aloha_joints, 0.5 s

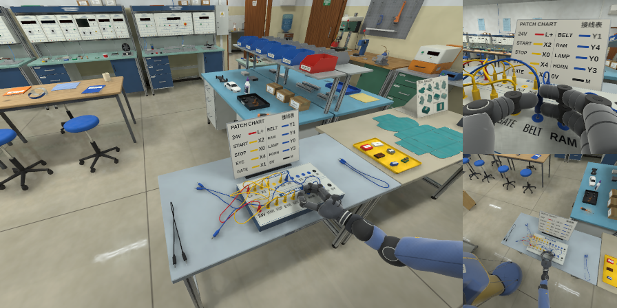R joints 52 76 -105 113 40 5 152, 707 -353 84, 82 57 -7, 58 -82 1, 2, tips 0 -14 160, 15 8 162, -15 12 161. Torso joints 723. Base. Head -2 38. Camera 140 -12 751, 79 -2 -62, -3 -100 -1
[0.914, 1.327, -1.837, 1.977, 0.693, 0.094, 2.655, 0.01, 0.000, -0.014, 0.160, 0.015, 0.008, 0.162, -0.015, 0.012, 0.161, 0.723, 0.000, 0.000, 0.000, -0.034, 0.665]

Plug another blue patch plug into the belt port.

[0.907, 1.322, -1.837, 1.970, 0.699, 0.097, 2.655, 0.00, 0.000, 0.002, 0.149, 0.015, -0.005, 0.153, -0.015, -0.003, 0.153, 0.723, 0.000, 0.000, 0.000, -0.034, 0.665]
